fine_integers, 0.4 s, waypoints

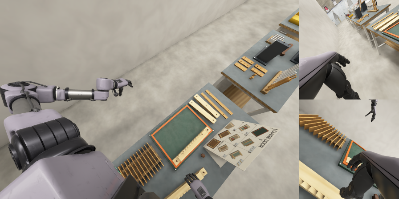R 199 -342 94, 0 0 -100, 26 97 0, 58, tips 15 10 124, 24 83 125, 5 83 125, -14 84 121, -36 84 110. L 361 437 259, 0 0 -100, -100 0 0, 96, tips 15 12 123, 26 -105 124, 5 -106 125, -16 -106 122, -40 -102 103. Base. Camera 203 39 954, 30 27 -92, 67 -74 0
19907,-34219,9358,4125,31092,-68,5832,1468,999,12402,2380,8325,12515,500,8336,12529,-1406,8356,12147,-3575,8370,10975,36108,43692,25940,22192,-22203,14,9600,1501,1198,12309,2592,-10542,12444,500,-10618,12530,-1611,-10632,12169,-3972,-10202,10319,0,0,0

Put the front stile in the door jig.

14538,-36361,5848,4564,31084,-8,5847,1474,977,12401,2369,8265,12537,500,8352,12532,-1450,8334,12146,-3593,8291,10979,36131,43740,25969,22214,-22216,0,9600,1500,1194,12310,2591,-10540,12445,500,-10616,12531,-1611,-10632,12169,-3972,-10200,10319,9,-5,7
